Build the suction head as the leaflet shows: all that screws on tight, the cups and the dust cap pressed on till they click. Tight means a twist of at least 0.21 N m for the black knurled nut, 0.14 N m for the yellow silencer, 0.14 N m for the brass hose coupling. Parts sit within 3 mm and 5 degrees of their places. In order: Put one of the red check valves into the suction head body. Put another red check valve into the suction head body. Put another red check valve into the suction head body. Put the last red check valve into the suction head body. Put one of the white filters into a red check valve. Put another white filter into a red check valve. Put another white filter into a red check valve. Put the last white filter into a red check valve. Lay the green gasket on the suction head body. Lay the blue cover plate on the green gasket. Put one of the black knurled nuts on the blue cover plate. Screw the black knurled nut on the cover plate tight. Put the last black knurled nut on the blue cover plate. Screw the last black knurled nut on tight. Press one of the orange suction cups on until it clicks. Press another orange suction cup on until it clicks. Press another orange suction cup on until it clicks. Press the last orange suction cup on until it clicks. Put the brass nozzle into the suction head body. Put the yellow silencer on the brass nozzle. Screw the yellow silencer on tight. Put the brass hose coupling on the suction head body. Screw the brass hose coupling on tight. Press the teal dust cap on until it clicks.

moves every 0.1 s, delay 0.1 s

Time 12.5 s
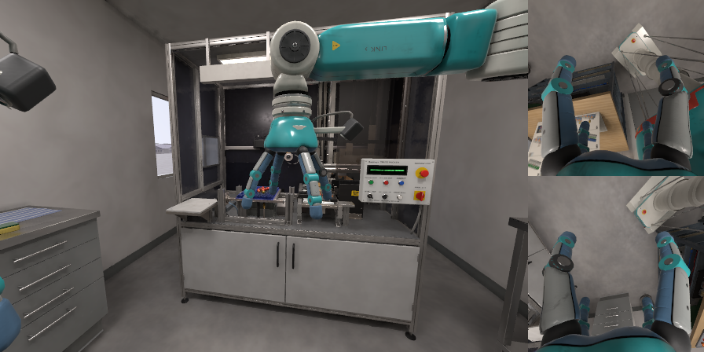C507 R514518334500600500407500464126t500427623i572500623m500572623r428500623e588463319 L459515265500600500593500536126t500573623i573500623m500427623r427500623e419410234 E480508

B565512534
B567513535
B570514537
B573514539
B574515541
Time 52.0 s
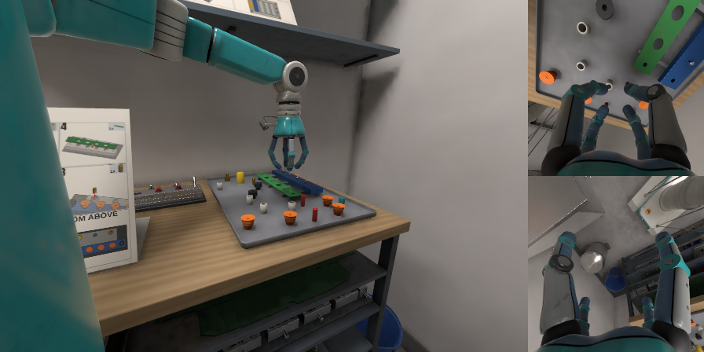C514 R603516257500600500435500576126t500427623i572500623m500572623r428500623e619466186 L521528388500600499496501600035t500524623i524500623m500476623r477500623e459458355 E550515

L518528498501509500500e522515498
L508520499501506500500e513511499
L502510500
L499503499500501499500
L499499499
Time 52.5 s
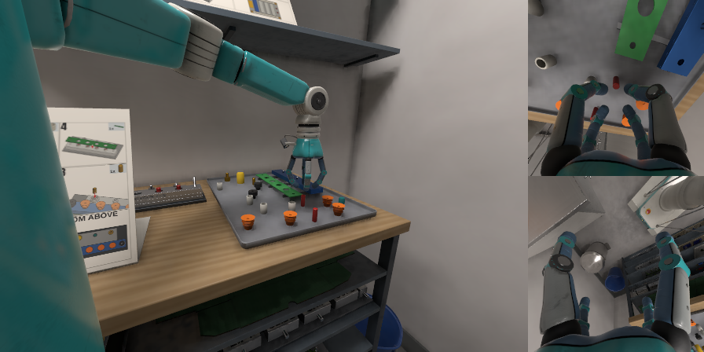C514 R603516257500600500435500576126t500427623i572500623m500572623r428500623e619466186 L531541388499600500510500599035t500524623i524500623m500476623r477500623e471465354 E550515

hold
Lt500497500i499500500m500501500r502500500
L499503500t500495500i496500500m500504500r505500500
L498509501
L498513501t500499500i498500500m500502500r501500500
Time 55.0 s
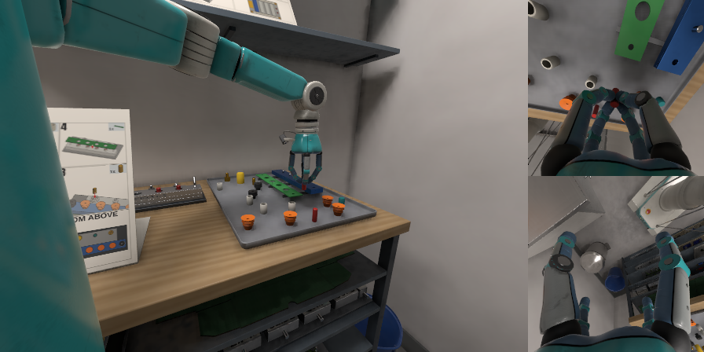C514 R603516257500600500435500576126t500427623i572500623m500572623r428500623e619466186 L531538389500600500511500599007t500509623i511500622m500489622r491500622e469464355 E550515

L496489499500499500500
L491480499500497500500
L478474499500496500500
L464473499499495500500
L454480500499494500500
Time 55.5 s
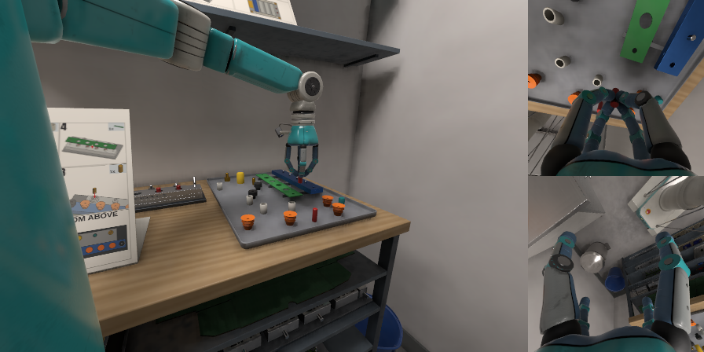C514 R603516257500600500435500576126t500427623i572500623m500572623r428500623e619466186 L526531389500600500507500600007t500509623i511500622m500489622r491500622e463460355 E550515

L450489500499494500500e454487497
L448495500499494500500
L448497499499494500500
L447498499499494500500
L447498500500494500500
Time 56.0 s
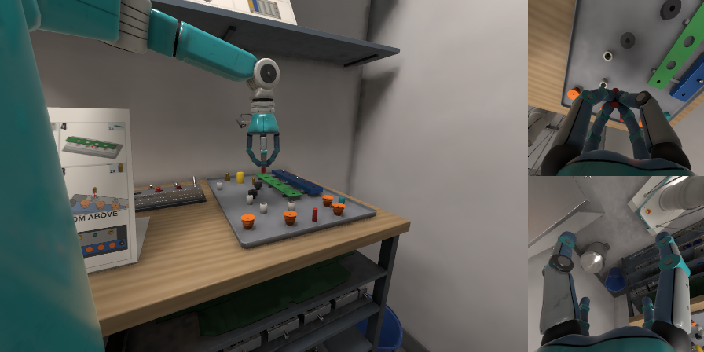C514 R603516257500600500435500576126t500427623i572500623m500572623r428500623e619466187 L499526388501600498495502600007t500509623i511500622m500489622r491500622e438454353 E550515

L448498500500494500500
L448498499499494501500
L448498500499494501500
L448498500499494500500
L447499500499494500500
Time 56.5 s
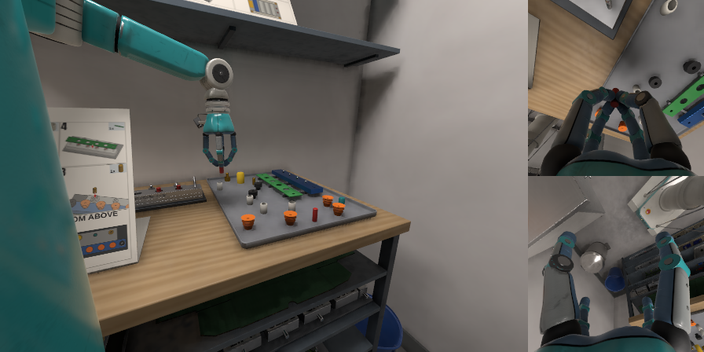C514 R603516257500600500435500576126t500427623i572500623m500572623r428500623e619466187 L471525388501600497484503599007t500509623i511500622m500489622r491500622e416453344 E550515

L448498499499494500500
L448498499499494501500
L447498500499494501500
L447499500499494500500
L448499499499494500500i485501491m500514492e480503480
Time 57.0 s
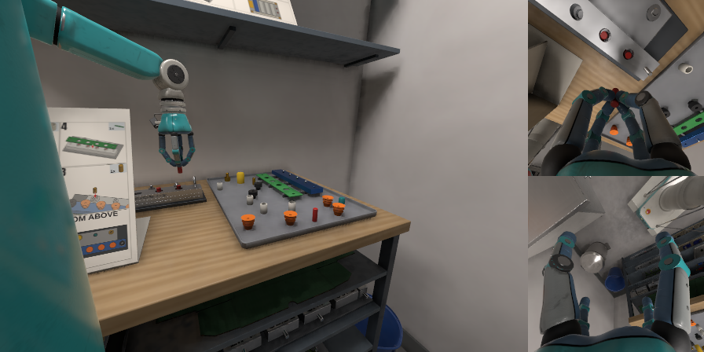C514 R603516257500600500435500576126t500427623i572500623m500572623r428500623e619466187 L442525388501600496472504596007t500509623i511500622m500489622r491500622e400453333 E550515

L451499499500494501500
L456501500500495500500
L464510500499496500500
L474518500499496500500
L485519500500497501500
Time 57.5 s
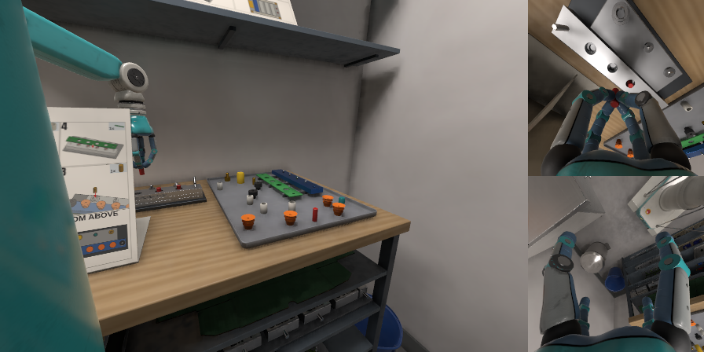C514 R603516257500600500435500576126t500427623i572500623m500572623r428500623e619466187 L417528387502600495463506593007t500509623i511500622m500489622r491500622e393454325 E550515

L494514500500498501500
L498507500
hold
hold
hold
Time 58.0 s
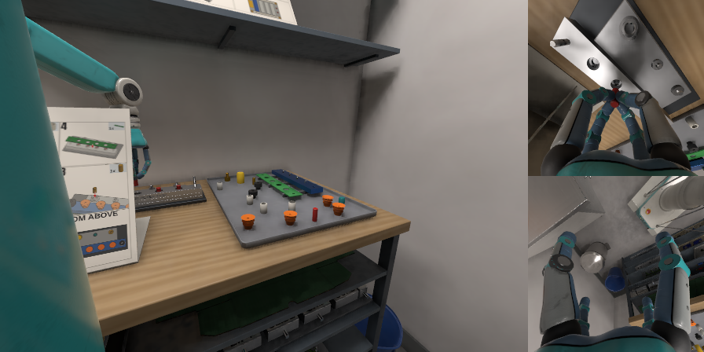C514 R603516257500600500435500576126t500427623i572500623m500572623r428500623e619466187 L413535388501600494460506591007t500509623i511500622m500489622r491500622e394454326 E550515

L501504499i486501492r514501492
L501510499
L500511500
L499510500
L499509499
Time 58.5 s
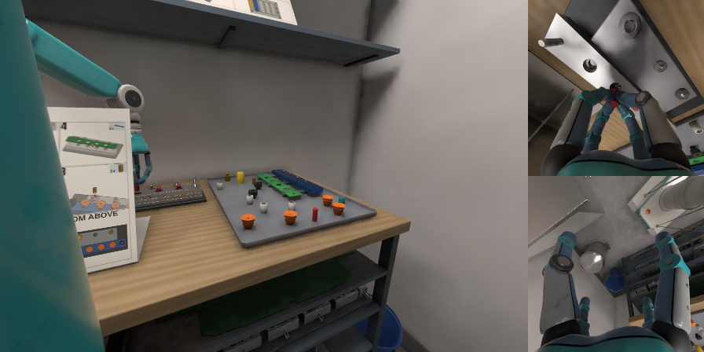C514 R603516257500600500435500576126t500427623i572500623m500572623r428500623e619466186 L413539387501600494460506591007t500509623i511500622m500489622r491500622e395454327 E550515

L500509500
L500509500500500499500i485501492r514501492
L500508500i485501492r514501492
L499504499i485501492r514501492
Li485501491r514501492
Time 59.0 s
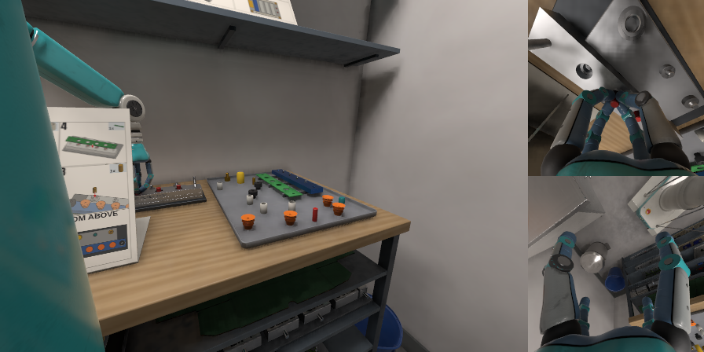C514 R603516257500600500435500576126t500427623i572500623m500572623r428500623e619466186 L413545388502600494460506591006t500509623i511500622m500489622r491500622e396455329 E550515

Li485501491r514501492
L500499500i485501491r514501492
Lt500492496i489501494m500511494r511501494
Lt500497498i496500498m500504498r504500498
Lt500501500i501500500m500499500r499500500
Lt500502500i502500500m500498500r498500500
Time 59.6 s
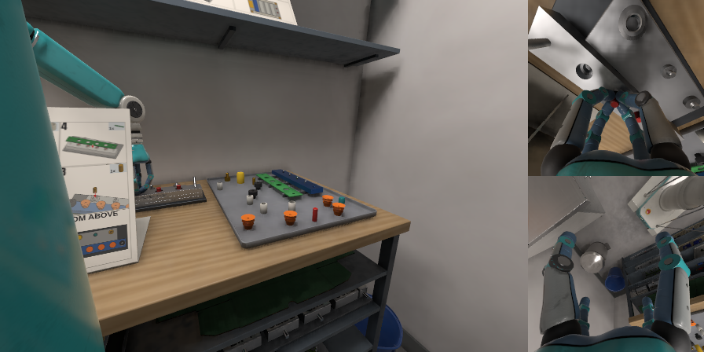C514 R603516257500600500435500576126t500427623i572500623m500572623r428500623e619466187 L413545387502600494460506591007t500509623i511500622m500488622r491500623e397455330 E550515

Lt500504500i503500500m500497500r497500500
Lt500505500i504500500m500497500r496500500
Lt500510501i507500500m500493500r491500500
Lt500511501m500496500
Lt500510501m500497500
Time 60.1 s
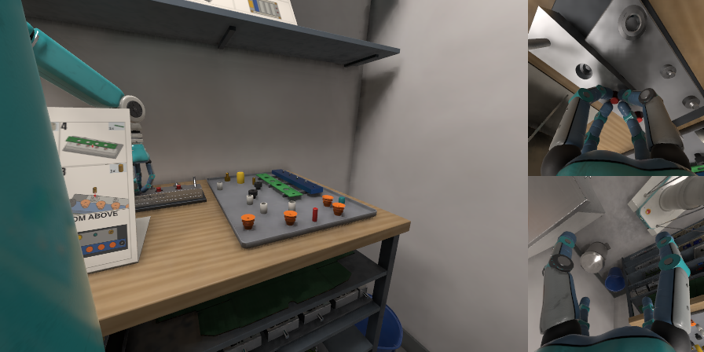C514 R603516257500600500435500576126t500427623i572500623m500572623r428500623e619466187 L413545387502600494460506591017t500514622i516500622m500484623r486500622e397455330 E550515

Lt500508502i501500501r498500501
hold
hold
L499498500t500503501i498500499m500501500r502500499
Lt500496498i492500496m500508497r508500496
Lt500490496i486500493m500514494r514500493
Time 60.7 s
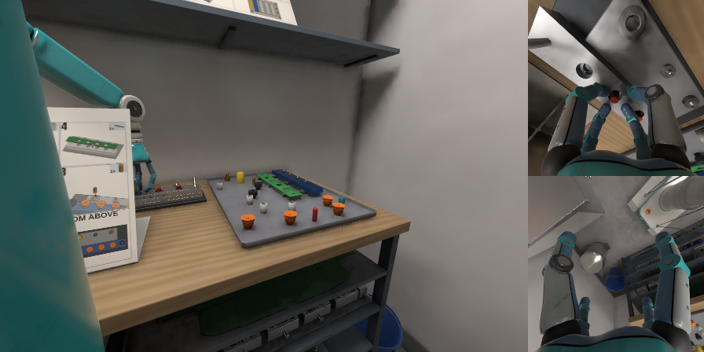C514 R603516257500600500435500576126t500427623i572500623m500572623r428500623e619466187 L413544388502600495460506591028t500522623i519500623m500481623r481500623e396455329 E550515

Lt500488495i485500493m500515493r514500493
Lt500502502i507500503m500493503r493500503
Lt500508503i515500505m500485505r485500505
Li517500506r483500506
Lt500504501i508500502m500493501r492500502
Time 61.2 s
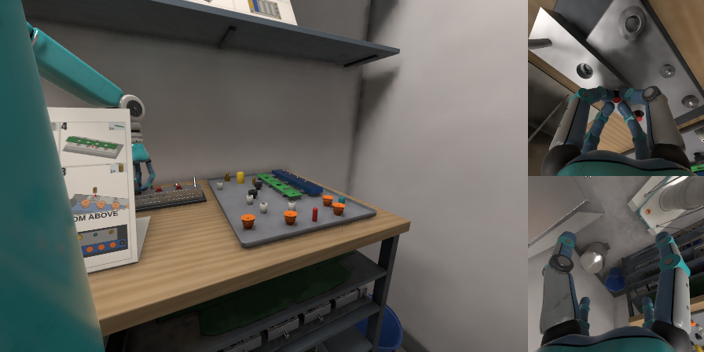C514 R603516257500600500435500576126t500427623i572500623m500572623r428500623e619466187 L413544388502600494460506591020t500518622i516500621m500485622r484500621e396454329 E550515

Li502500500r498500500
Li499500500r501500500
Lr501500500
Li499500500
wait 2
L500490499
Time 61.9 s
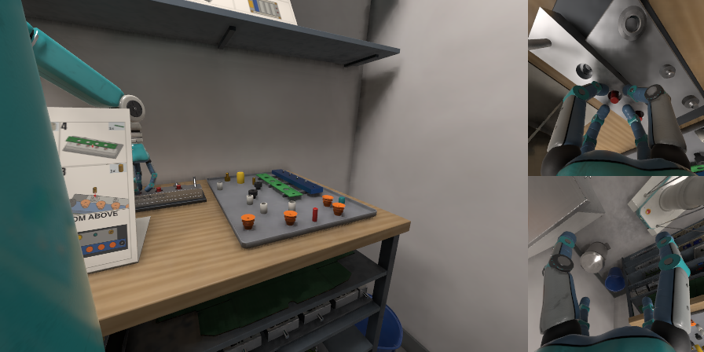C514 R603516257500600500435500576126t500427623i572500623m500572623r428500623e619466187 L413544388502600494460506591030t500522623i522500623m500478623r477500623e396454329 E550515

L500479499
L503467500501504500500
L508459501501508500500
L516464503501509500500
L525475504500508500500
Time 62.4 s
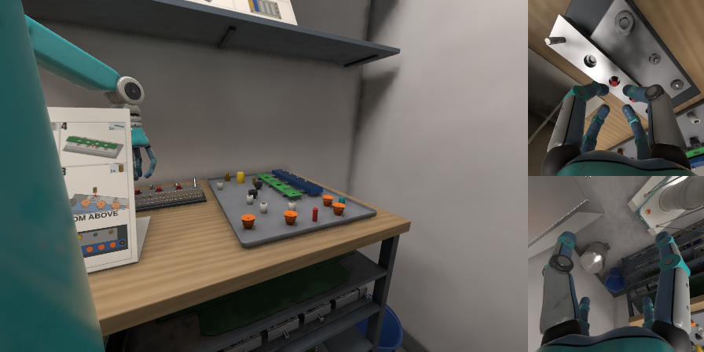C514 R603516257500600500435500576126t500427623i572500623m500572623r428500623e619466187 L415532388502600495465505594031t500522623i522500623m500478623r477500623e393453325 E550515

L538487503500509500500
L549495503501511500500
L554498500501511499500
L555499497500511499500
L554499494500512500500
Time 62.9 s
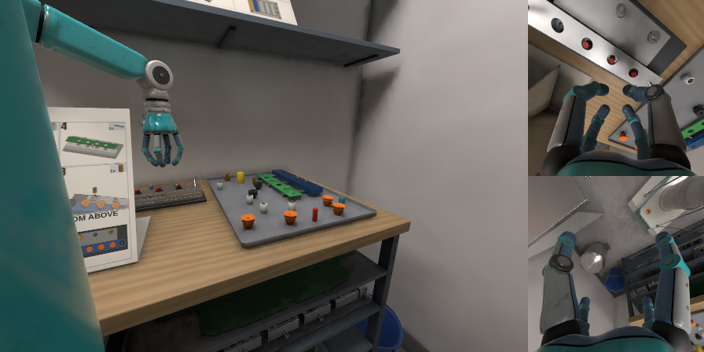C514 R603516257500600500435500576126t500427623i572500623m500572623r428500623e619466187 L437525390501600496483504598031t500522623i522500623m500478623r477500623e399453332 E550515

L554498491501512500500
L553498488501512499500
L553498486501511499500
L553498485501511499500e529496517
L552499484501512500500
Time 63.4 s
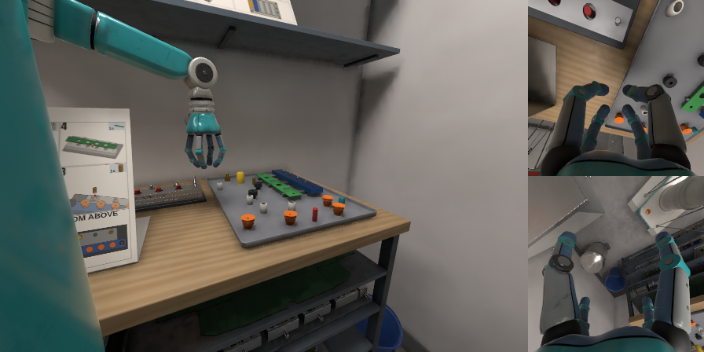C514 R603516257500600500435500576126t500427623i572500623m500572623r428500623e619466187 L467525385501600497506503600031t500522623i522500623m500478623r477500623e412454342 E550515

L552498483501512500500
L551499481500511500500
L551498481500511499500
L552498482501512499500
L552498482501512499500e543499509
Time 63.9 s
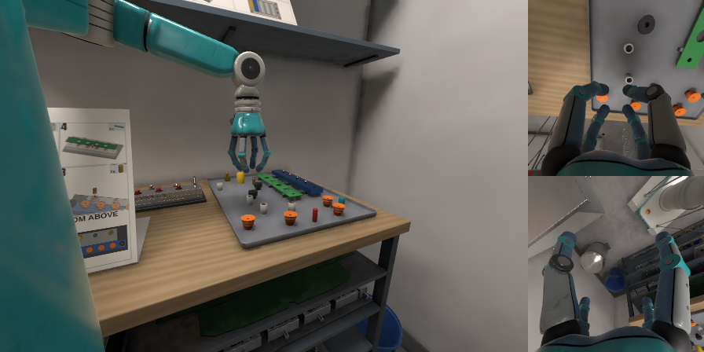C514 R603516257500600500435500576126t500427623i572500623m500572623r428500623e619466186 L496526376500600498527502596031t500522623i522500623m500478623r477500623e431453351 E550515

L551499482501511500500e546498506
L551503484501511500500e547502504
L549510486500512500500e547509503
L541521488500511499500e542514502
L530530492501510499500e533518501
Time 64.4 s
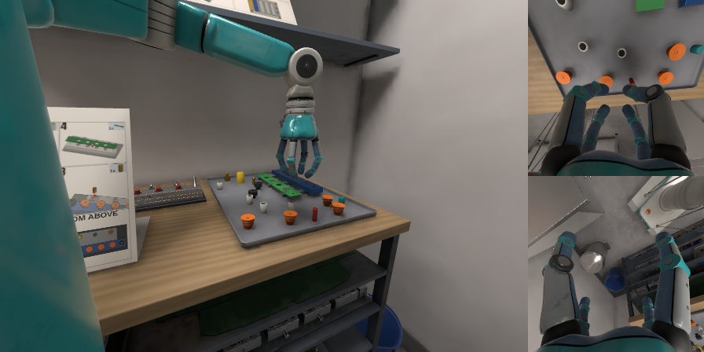C514 R603516257500600500435500576126t500427623i572500623m500572623r428500623e619466187 L525528367500600499548501588031t500522623i522500623m500478623r477500623e456454354 E550515

L517527495501508500500e522515500
L507518498501505500500
L501509500
L499502499500500499500
hold
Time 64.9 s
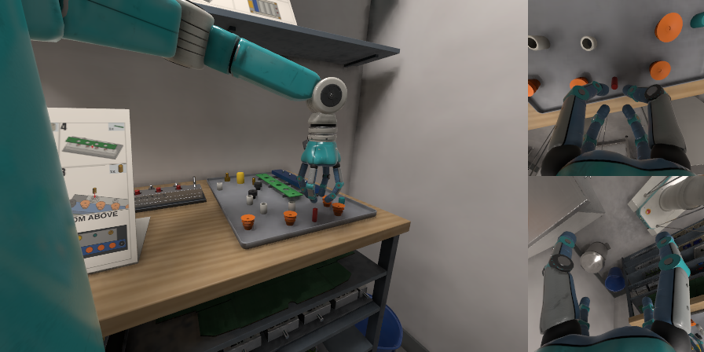C514 R603516257500600500435500576126t500427623i572500623m500572623r428500623e619466186 L534541365499600500559500581031t500522623i522500623m500478623r477500623e467461354 E550515

hold
L499505500t500497501i496500500m500503501r504500500
L498511501t500498499i495500498m500503499r505500498
L498514501t500494498i489500496m500509497r510500496
L498513501t500498499i498500499m500502499r502500499
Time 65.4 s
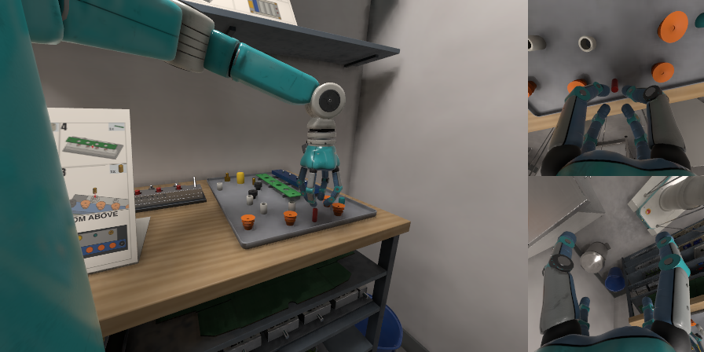C514 R603516257500600500435500576126t500427623i572500623m500572623r428500623e619466186 L534544365500600500559500581027t500520623i520500623m500479623r480500623e467462355 E550515

R499498499 L499511500t500495499i494500498m500506498r506500498
L499508499t500500501i501500502m500499502r499500502
L500504499t500498501i499500502m500501502r501500502
L500501499t500498501i499500502m500501502r501500502
L499499500t500497501i497500501m500504501r503500501
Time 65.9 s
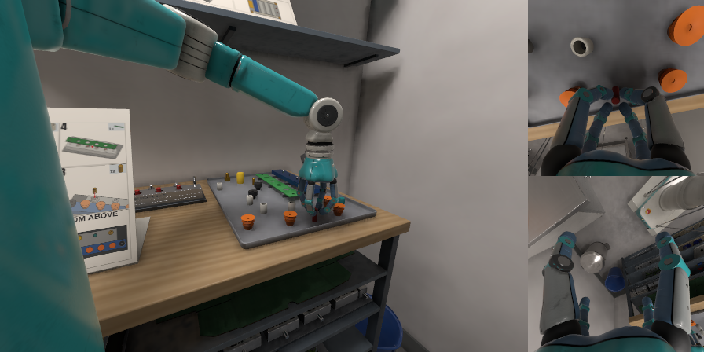C514 R603516257500600500435500576126t500427623i572500623m500572623r428500623e619466186 L533550366500600500559500581019t500516622i515500622m500484623r485500622e468466355 E550515

Lt500496500i495500500m500505500r505500500
Lt500495500i495500500m500506500r505500500
L499497499t500498500i497500499m500503499r502500499
L499494499t500495497i492500495m500508495r508500495
L500488499t500491494i486500491m500514491r514500491
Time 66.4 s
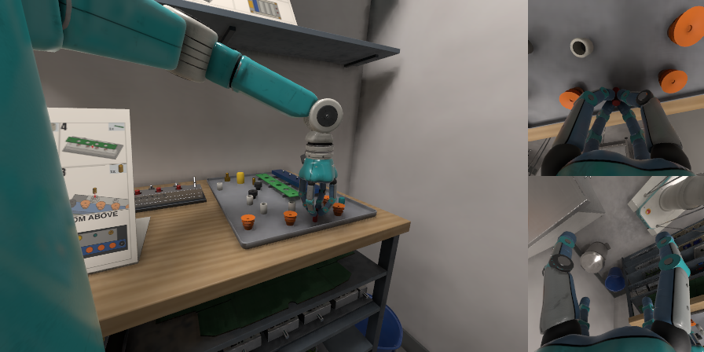C514 R603516257500600500435500576126t500427623i572500623m500572623r428500623e619466186 L533550366500600500559500581010t500512624i511500624m500488624r488500624e468466355 E550515

L500479499t500490494i484500491m500515491r516500491
L499472499i485500491m500514492r515500492e496483498
L499474500r514500492e497485498
L499481500
L499490499
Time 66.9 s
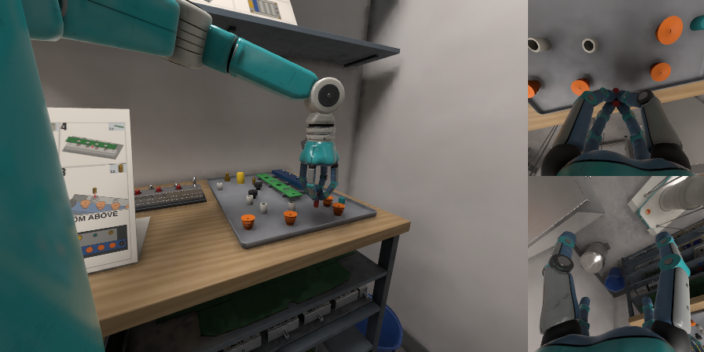C514 R603516257500600500435500576126t500427623i572500623m500572623r428500623e619466187 L533539366500600500558500581007t500510622i510500622m500490622r490500622e466460354 E550515

hold
hold
L496488502500497500500
L491479505500493500500
L478474510500489500500
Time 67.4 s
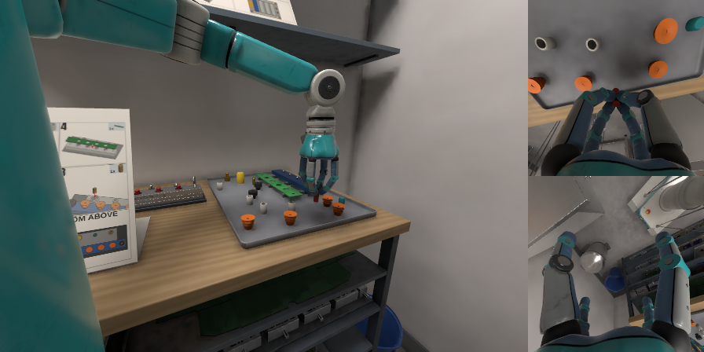C514 R603516257500600500435500576126t500427623i572500623m500572623r428500623e619466186 L533536366500600500557500582007t500510622i510500622m500490622r490500622e465458354 E550515

L465475516500486500500
L455482520500484500500
L451490520500484500500e459492497
L449496519500484501500
L449497518500483501500
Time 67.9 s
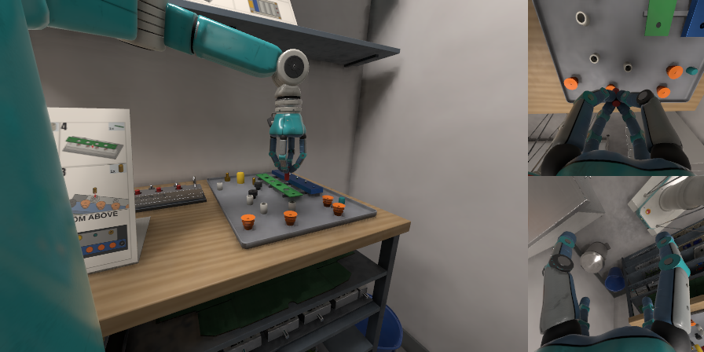C514 R603516257500600500435500576126t500427623i572500623m500572623r428500623e619466186 L514526375500600500534500594007t500510622i510500622m500490622r490500622e447453354 E550515

L447499517500483500500
L447499515500484500500
L447498513501484501500
L446498512501483501500
L446498510500483500500
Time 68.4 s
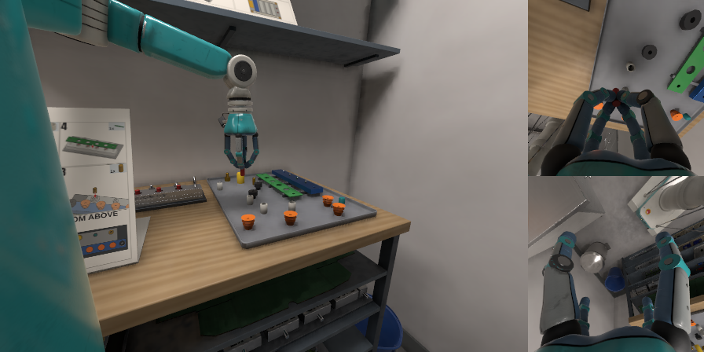C514 R603516257500600500435500576126t500427623i572500623m500572623r428500623e619466186 L485526384499600501502499600007t500510622i510500622m500490622r490500622e424453348 E550515

L446498508500484500500
L446498505500484500500
L446498503500484500500
L445498502501483500500
L445498501501483500500
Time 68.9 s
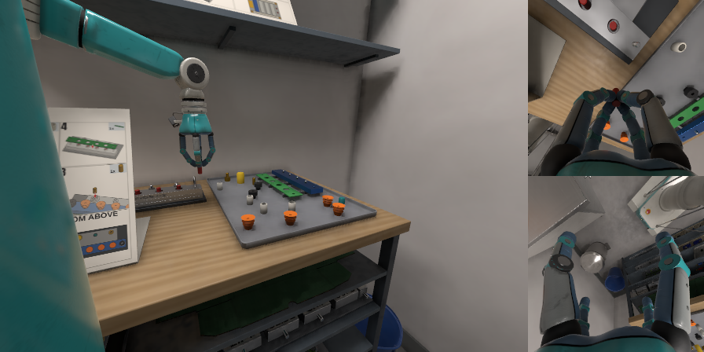C514 R603516257500600500435500576126t500427623i572500623m500572623r428500623e619466187 L455526387499600501471499596007t500510622i510500622m500490622r490500622e406453337 E550515

L445499498500484500500i486501492m500513493r514501492e474505476
L445498496500484500500e476504475
L446498495500484500500e478503474
L445498493500483501500
L449499491501484501500
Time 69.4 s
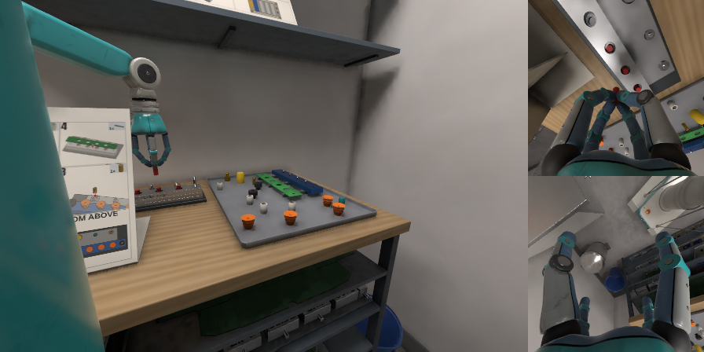C514 R603516257500600500435500576126t500427623i572500623m500572623r428500623e619466187 L425525386499600501443499582007t500510622i510500622m500490622r490500622e392454323 E550515

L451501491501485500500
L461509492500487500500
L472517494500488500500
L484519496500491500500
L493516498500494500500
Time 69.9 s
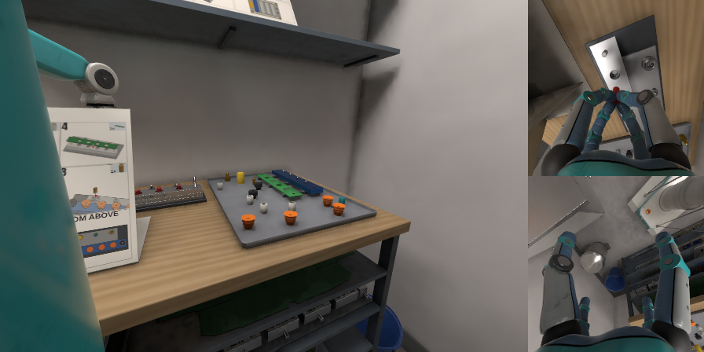C514 R603516257500600500435500576126t500427623i572500623m500572623r428500623e619466187 L402530382499600502423498563007t500510622i510500622m500490622r490500622e386455314 E550515

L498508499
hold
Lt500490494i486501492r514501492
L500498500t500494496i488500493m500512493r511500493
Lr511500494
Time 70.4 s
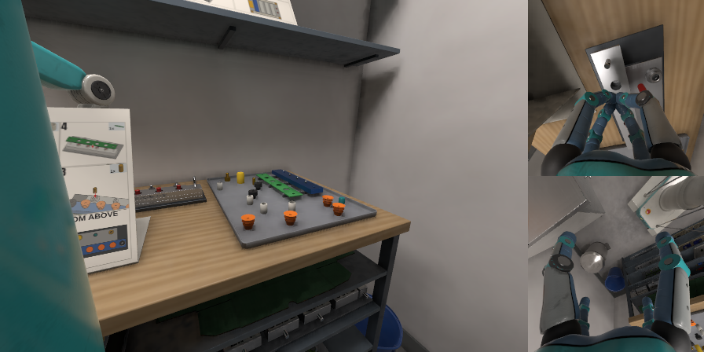C514 R603516257500600500435500576126t500427623i572500623m500572623r428500623e619466187 L400535381499600502419498559001t500507621i506500621m500493621r494500620e386455314 E550515

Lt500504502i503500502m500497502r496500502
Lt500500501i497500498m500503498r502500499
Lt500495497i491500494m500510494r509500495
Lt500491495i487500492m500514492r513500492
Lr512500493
